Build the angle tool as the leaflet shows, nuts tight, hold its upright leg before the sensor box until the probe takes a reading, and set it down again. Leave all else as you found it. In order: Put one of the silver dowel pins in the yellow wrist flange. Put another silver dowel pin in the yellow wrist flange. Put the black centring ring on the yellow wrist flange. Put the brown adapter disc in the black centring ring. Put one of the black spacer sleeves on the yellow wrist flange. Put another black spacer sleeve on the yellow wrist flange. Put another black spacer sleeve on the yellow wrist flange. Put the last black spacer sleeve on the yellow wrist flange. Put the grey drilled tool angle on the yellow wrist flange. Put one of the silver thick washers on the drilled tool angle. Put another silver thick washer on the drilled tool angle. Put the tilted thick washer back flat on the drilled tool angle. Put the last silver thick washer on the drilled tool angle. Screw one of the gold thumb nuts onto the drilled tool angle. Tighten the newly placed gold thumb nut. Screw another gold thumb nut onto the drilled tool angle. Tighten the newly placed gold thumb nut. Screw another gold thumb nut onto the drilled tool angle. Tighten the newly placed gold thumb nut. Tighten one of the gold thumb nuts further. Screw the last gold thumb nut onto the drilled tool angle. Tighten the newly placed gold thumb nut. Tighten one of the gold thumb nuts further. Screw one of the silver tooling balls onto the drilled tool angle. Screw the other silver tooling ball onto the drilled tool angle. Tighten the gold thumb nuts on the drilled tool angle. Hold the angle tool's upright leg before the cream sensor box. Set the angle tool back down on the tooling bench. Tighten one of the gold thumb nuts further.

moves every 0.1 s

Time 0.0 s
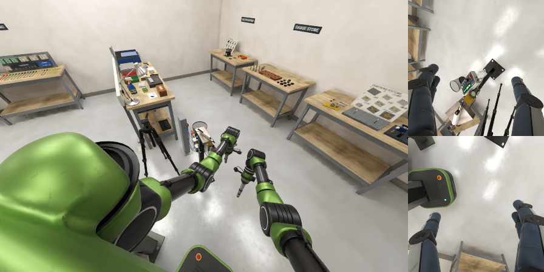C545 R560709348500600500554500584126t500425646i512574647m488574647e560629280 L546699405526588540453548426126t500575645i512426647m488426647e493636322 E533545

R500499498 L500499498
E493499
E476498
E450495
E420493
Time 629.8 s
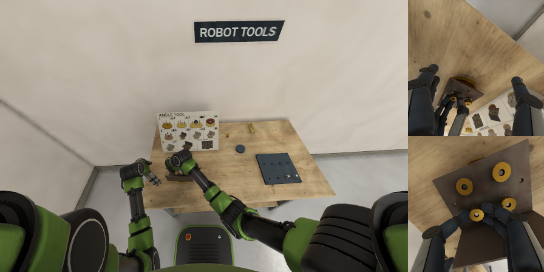C551 R455703338500600500595500470022t500479645i512518646m488519647e531652269 L422698335522597514449500586126t500575645i512426647m488426647e448658232 E500552

Rt500495500i500505500m500506500
Rt500497500i500505500
Rt500498500
hold
hold
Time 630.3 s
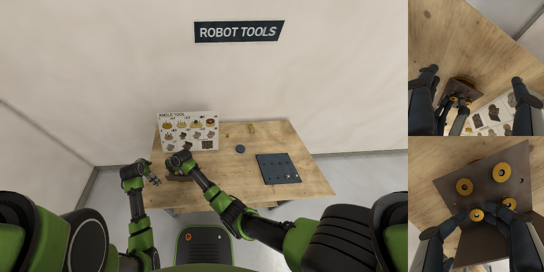C551 R455703338500600500595500470031t500475645i512524647m488524647e531652269 L422698334522597514449500586126t500575645i512426647m488426647e448658232 E500552

R501500499500497500500
R501500499500491500500
R501500499500482500500
R500499499500471500500
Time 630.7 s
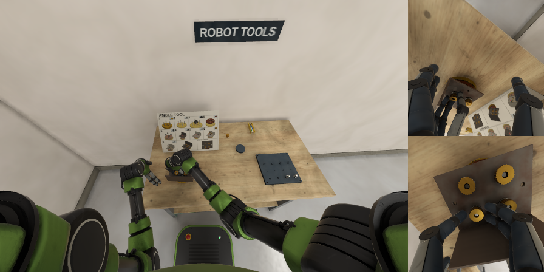C551 R455704338500600500597500478032t500475645i512524647m488524647e530652270 L422698334522597513449500586126t500575645i512426647m488426647e448658232 E500552

R500499498500463500500
R500499498500458501500
R500499498500460501500
R500499498500466501500
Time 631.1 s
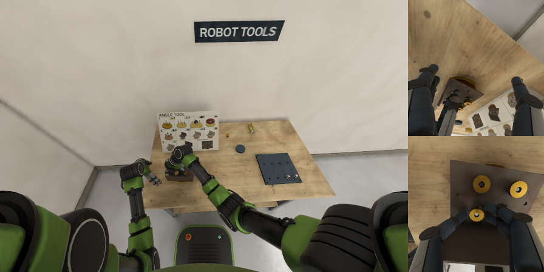C551 R455704337500600500597500524032t500475645i512524647m488524647e528650274 L422698334522597513449500586126t500575645i512426647m488426647e448658232 E500552

R501498499500476500500
hold
R501499499
hold
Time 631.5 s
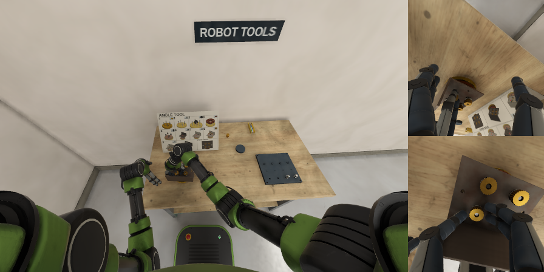C551 R455704337500600500592499539032t500475645i512524647m488524647e527648277 L422698334522597514449500586126t500575645i512426647m488426647e448658232 E500552

hold
hold
Rt500504500i500496500m500496500
Rt500505500i500495500m500495500
Rt500505500i500495500m500495500
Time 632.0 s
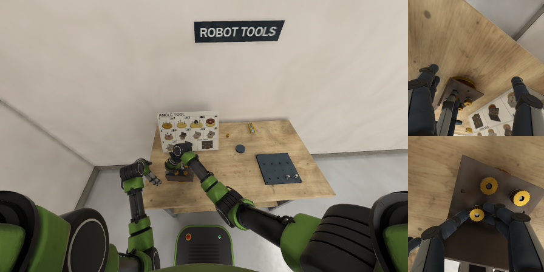C551 R455704337501600500592499539024t500479645i512521647m488520647e526648277 L422698334522597513449500586126t500575645i512426647m488426647e448658232 E500552

Rt500505500i500495500m500495500
Rt500505500i500495500m500495500
Rt500501500i500495500m500495500
R501499499t500502499i500499499m500498499
Rt500506497i500496498m500496498
Rt500510496i500494497m500494497
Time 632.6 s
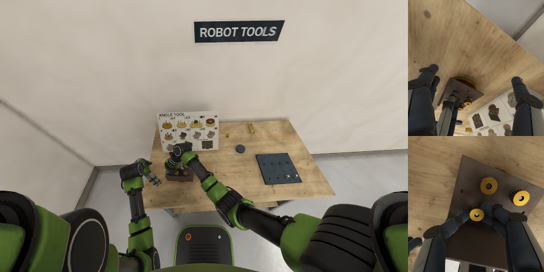C551 R455704337501600500592499539018t500482645i512517646m488517647e526648277 L422698334522597513449500586126t500575645i512426647m488426647e448658232 E500552

R501499499500504501500t500510496i500493497m500493497
R501499500500509501500i500493498m500493498
R501499500500517500500t500509497
R501499500500524500500
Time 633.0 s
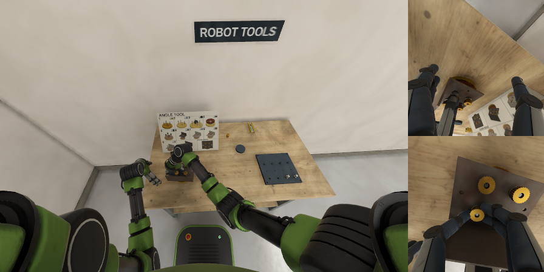C551 R455704337500600500596500529017t500482645i512517646m488516646e527648276 L422698334522597514449500586126t500575645i512426647m488426647e448658232 E500552

R501499501500531500500
R502498501500535500500
R502498501501536500500
R502498501501533500500
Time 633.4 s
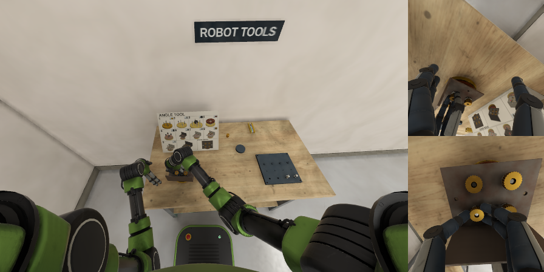C551 R455704338501600499600499492017t500482645i512516646m488516646e530651272 L422698334522597514449500586126t500575645i512426647m488426647e448658232 E500552

R501498500501527501500
R501498500501520501500
R501499500501512500500
hold
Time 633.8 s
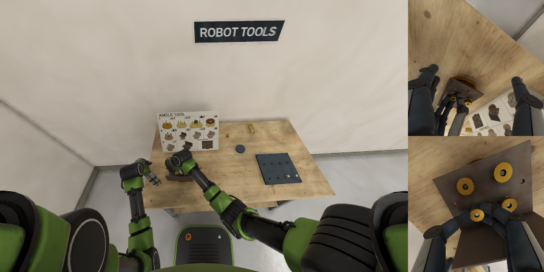C551 R455704338500600500596500471017t500482645i512516646m488517647e531652269 L422698334522597513449500586126t500575645i512426647m488426647e448658232 E500552

R501499500500503500500
hold
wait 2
Rt500507498i500496499m500494498
Rt500502499i500499499m500498499
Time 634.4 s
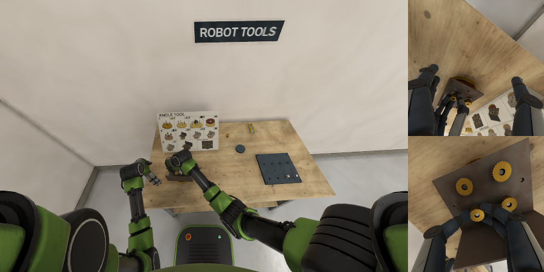C551 R455704338500600499595500469018t500482645i512517646m488517647e531652269 L422698335522597514449500586126t500575645i512426647m488426647e448658232 E500552

R502498500t500499500i500501500m500501500
Rt500498500i500502500m500502500
Rt500497500i500503500m500503500
Rt500496500i500504500m500504500
Rt500495500i500505500m500505500
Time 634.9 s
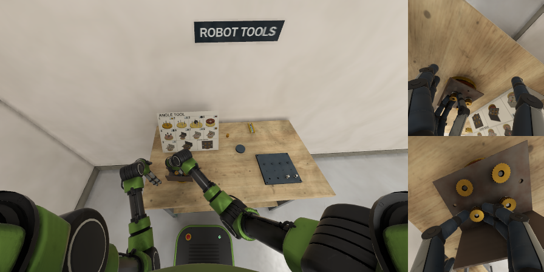C551 R455703338500600500595500469024t500479645i512520646m488520647e531652269 L422698334522597513449500586126t500575645i512426647m488426647e448658232 E500552

Ri500504500
Ri500503500
hold
R501500499500498500500
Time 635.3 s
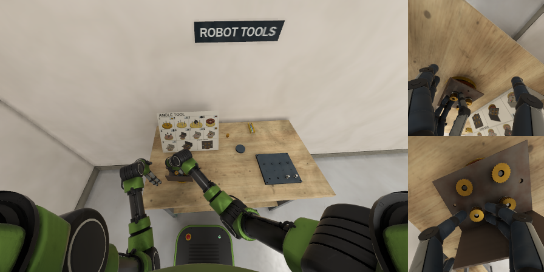C551 R455703338500600500595500469032t500475645i512524646m488524647e531652269 L422698334522597514449500586126t500575645i512426647m488426647e448658232 E500552

R500500498500493500500
R500499498500487500500
R500499498500476500500
R500499498500466500500
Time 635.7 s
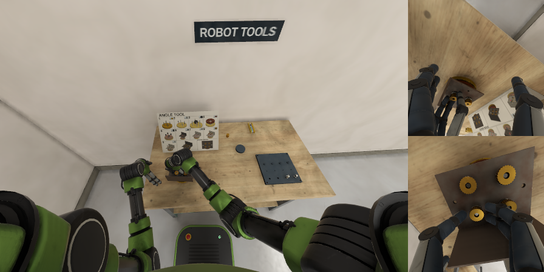C551 R455704337501600500599499485032t500475645i512524646m488524647e530652270 L422698334522597514449500586126t500575645i512426647m488426647e448658232 E500552

R500500498500459500500
R500499498500458501500
R500499498500463501500
R501498499500471501500
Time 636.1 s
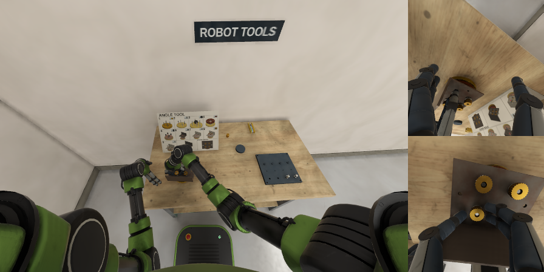C551 R455704337500600500597500524032t500475645i512524646m488524647e528649275 L422698334522597513449500586126t500575645i512426647m488426647e448658232 E500552

R501498498500482500500
hold
hold
hold
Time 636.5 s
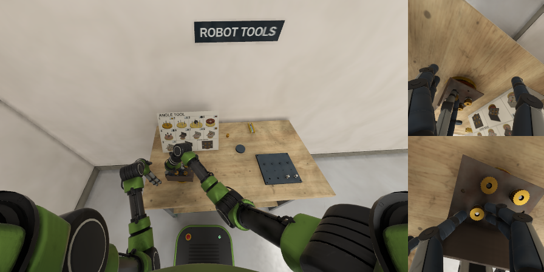C551 R455703337500600500592499539032t500475645i512524646m488524647e527648277 L422698334522597514449500586126t500575645i512426647m488426647e448658232 E500552

hold
Rt500504500i500496500m500495500
Ri500495500m500494500
Rt500504500m500494500
Rt500504500i500495500m500494499
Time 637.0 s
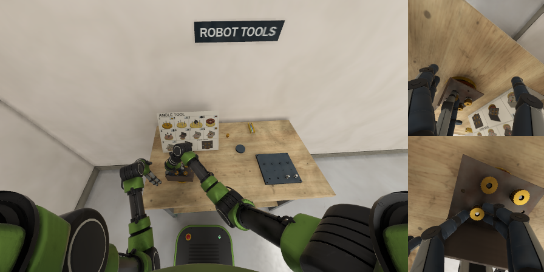C551 R455703337501600500592499539024t500479645i512520646m488519647e526648277 L422698334522597513449500586126t500575645i512426647m488426647e448658232 E500552

Rt500504500i500495500m500494499
Rt500504500i500495500m500498500
Rt500500501i500499500
Rt500503499i500497499m500497499
Rt500507497i500494498m500493498
R501500499i500495498m500494498
Ri500493498m500493498
Rt500506498
hold
R501499500500504501500t500507498
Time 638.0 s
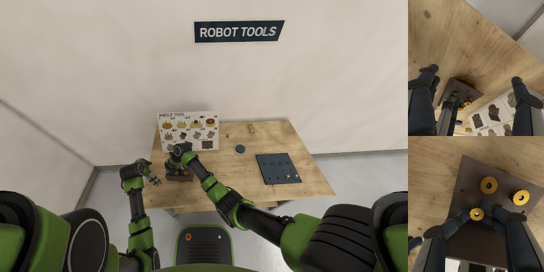C551 R455703337501600500592499539017t500482645i512517647m488516647e526648277 L422698334522597514449500586126t500575645i512426647m488426647e448658232 E500552

R500499500500509501500
R500499500500517500500
R501499500500524500500
R501499500500531500500m500493498
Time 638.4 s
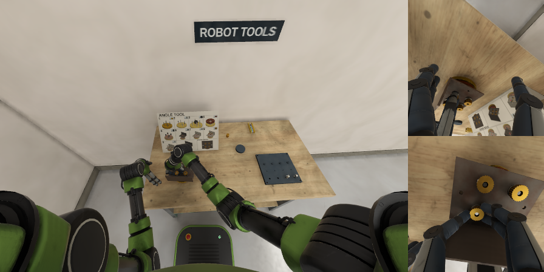C551 R455703337501600500597500525017t500482645i512517647m488516647e527649275 L422698334522597513449500586126t500575645i512426647m488426647e448658232 E500552

R501499500500535500500
R501499501501536500500t500508497
R500499501501533501500
R500499501501527501500t500509497i500494498m500493497
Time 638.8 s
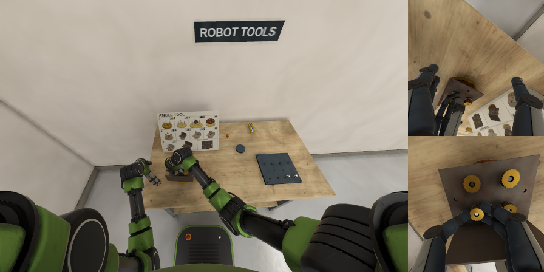C551 R455703337501600500599499488017t500482645i512516647m488516647e530651271 L422698334522597514449500586126t500575645i512426647m488426647e448658232 E500552

R501498501501520501500
R501498500500512500500i500493497m500492497
hold
hold
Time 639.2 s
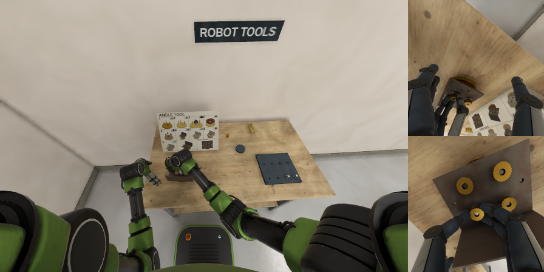C551 R455703338500600499596500470017t500482645i512516646m488516647e531652269 L422698335522597514449500586126t500575645i512426647m488426647e448658232 E500552

hold
R501499500501500500500
hold
hold
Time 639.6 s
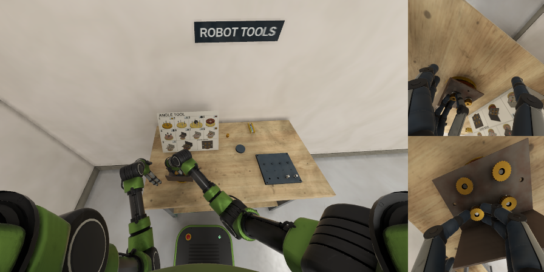C551 R455704337500600500595500470017t500482645i512516646m488516647e531652269 L422698335522597514449500586126t500575645i512426647m488426647e448658232 E500552

hold
Rt500504499i500496499m500496499
Rt500499500i500499500m500499500
Rt500498500i500502500m500502500
Rt500497500i500503500m500503500
Rt500497500i500504500m500504500
Rt500496500i500505500m500506500
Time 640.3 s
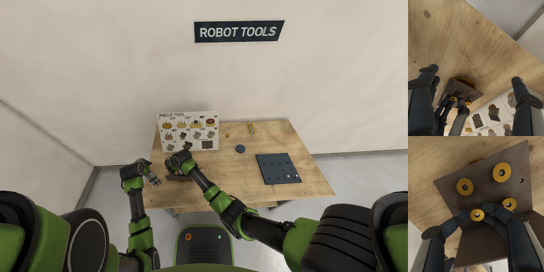C551 R455703338500600500595500470025t500479645i512520647m488520647e531652269 L422698334522597513449500586126t500575645i512426647m488426647e448658232 E500552

Rt500496500i500504500
Ri500503500
hold
hold
R501500499500497500500
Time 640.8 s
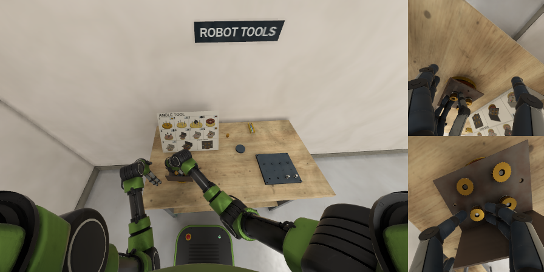C551 R455703338500600500595500470032t500475645i512524647m488524647e531652269 L422698334522597514449500586126t500575645i512426647m488426647e448658232 E500552

R500500500500491500500m500500499
R500500499500481500500
R500499499500471500500
R501499498500462500500
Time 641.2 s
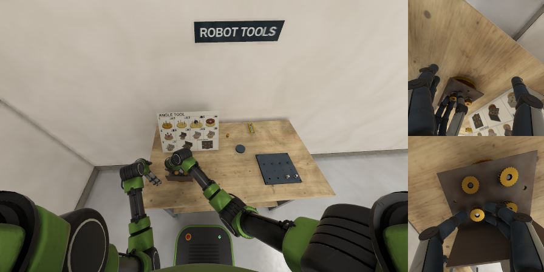C551 R455704338501600500600499490032t500475645i512524647m488524646e530651271 L422698334522597514449500586126t500575645i512426647m488426647e448658232 E500552

R501499498500458501500
R501499498500460501500
R501499498499467501500
R501499498499477500500
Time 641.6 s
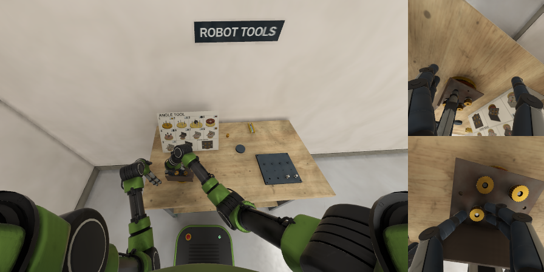C551 R455704337500600500595500531032t500475645i512524647m488524646e528649275 L422698334522597513449500586126t500575645i512426647m488426647e448658232 E500552

R501499498499487500500
R501499499500494500500
R501499499
hold
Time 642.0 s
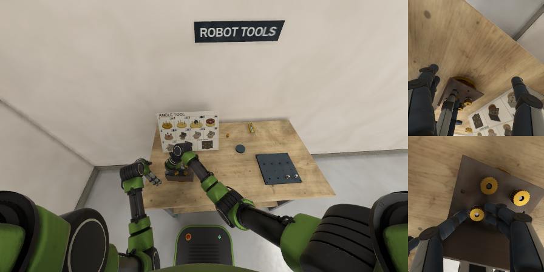C551 R455704337500600500592500539032t500475645i512524647m488524646e526648277 L422698334522597514449500586126t500575645i512426647m488426647e448658232 E500552

hold
Rt500504500i500495500m500496500
hold
Rt500504500i500495500
Rt500504500i500495500m500496500
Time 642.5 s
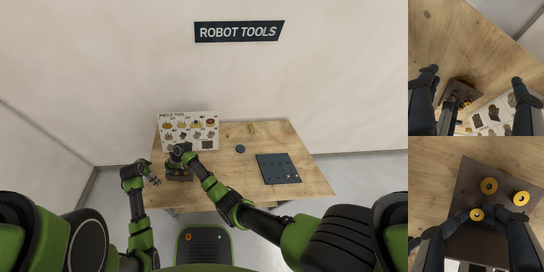C551 R455704337500600500592500539024t500479645i512519647m488521646e526648277 L422698334522597513449500586126t500575645i512426647m488426647e448658232 E500552

Rt500504500i500495500m500496500
Rt500504501i500494500
Rt500499500i500500499m500496500
Rt500502499i500497499m500499500
Rt500506498i500494498m500497499
Rt500509496i500492497m500495498
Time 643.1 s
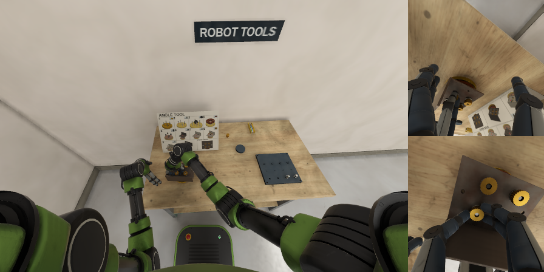C551 R455704337500600500592500539017t500482645i512516647m488517646e526648277 L422698334522597513449500586126t500575645i512426647m488426647e448658232 E500552

Rt500507498i500493498m500496499
Rm500496499
R501499499500502500500
R501499499500506500500
R501499499500513500500
R501499499500520500500
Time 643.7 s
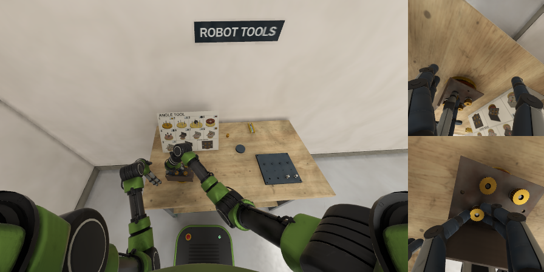C551 R455704337500600500593500536017t500482645i512516647m488517646e527648277 L422698334522597513449500586126t500575645i512426647m488426647e448658232 E500552

R501499499500527500500
R501499499500534500500
R501499499500536501500
R501499499501535501500t500508497i500492497m500495498
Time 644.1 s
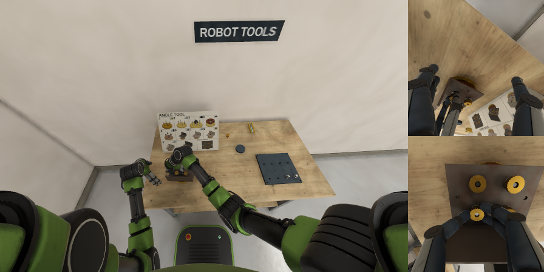C551 R455704337501600499600499502017t500482645i512516647m488517646e529650272 L422698334522597513449500586126t500575645i512426647m488426647e448658232 E500552

R501499499501530501500t500509497m500494498
R501499499501524500500
R501499499500517500500i500492497
hold
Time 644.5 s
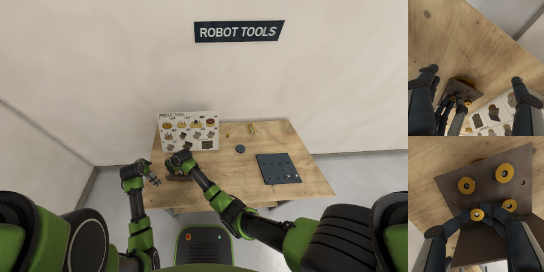C551 R455704337500600500596500473017t500482645i512516647m488517646e531652269 L422698334522597513449500586126t500575645i512426647m488426647e448658232 E500552

hold
Rt500506498i500494499m500497499
hold
Ri500494498
Rm500496499
hold
Lt500496500i500504500m500504500
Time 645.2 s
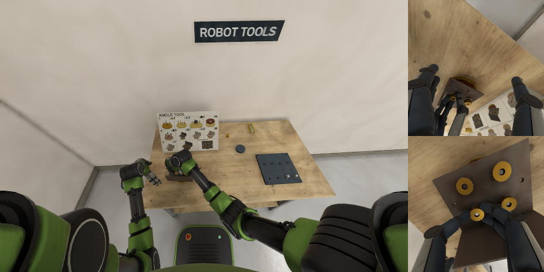C551 R455704337500600500595500470017t500482645i512516647m488517646e531652269 L422698334522597513449500586126t500575645i512426647m488426647e448658232 E500552

L505499496500499498500t500488500i500512500m500512500
L509500493500498495500t500488500i500512500m500512500
L516500488499496490500t500489500i500511500m500511500
L520501484499494486500t500489500i500511500m500511500
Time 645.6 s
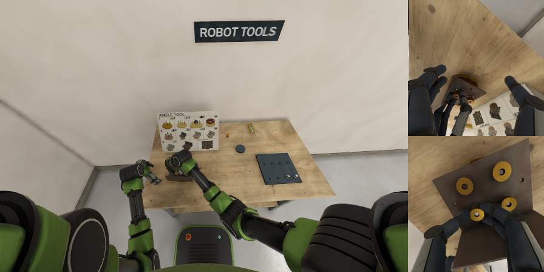C551 R455704337500600500595500470017t500482645i512516647m488517646e531652269 L425698332528595514447503585103t500561646i512441647m488441647e449658230 E500552

L524501482498493482500t500489500i500511500m500511500
L526502481498493481500t500489500i500511500m500511500
L528502483498493480500t500489500i500511500m500511500
Rt500508497i500493498 L529504483498492480500t500496500i500503500m500503500
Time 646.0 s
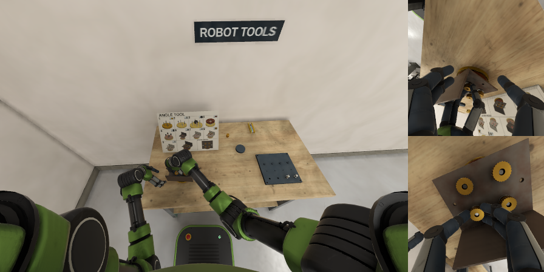C551 R455704337500600500595500470017t500482645i512516647m488517646e531652269 L434699327546588515443516580076t500547646i512454647m488454647e451657226 E500552

Rm500495498 L529504486498493481500t500484498i500512499m500512499
L527504488499494484500t500498500i500502500m500502500
Rt500509497i500492497m500494498 L523503490499496488500t500484498i500513499m500513499
L519502492500497492500t500505500i500498500m500498500
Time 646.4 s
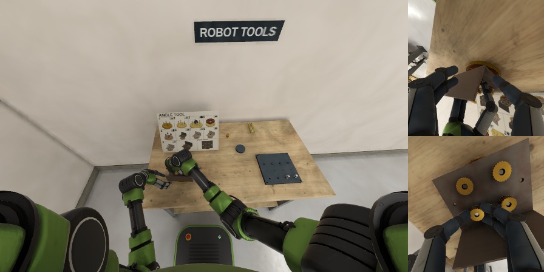C551 R455704337500600500595500470017t500482645i512516647m488517646e531652269 L441700324558580517441527576062t500539645i512460647m488460647e453656222 E500552

Rt500506498i500494498m500497499 L516502493
L512501495
L508500497
Rm500496499
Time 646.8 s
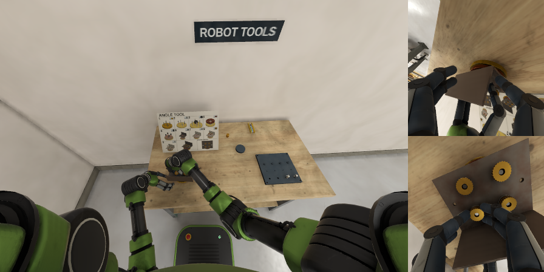C551 R455704337500600500595500470017t500482645i512516647m488517646e531652269 L445700323561578518441529575069t500544645i512458647m488458647e453655219 E500552

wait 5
L502499499
hold
hold
hold
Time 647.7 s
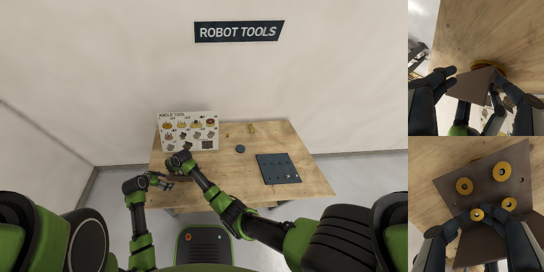C551 R455704337500600500595500470017t500482645i512516647m488517646e531652269 L446700323561577518441529575069t500544645i512458646m488458646e453655219 E500552

hold
L501499498
L501500497
L502500496
L502500495
hold
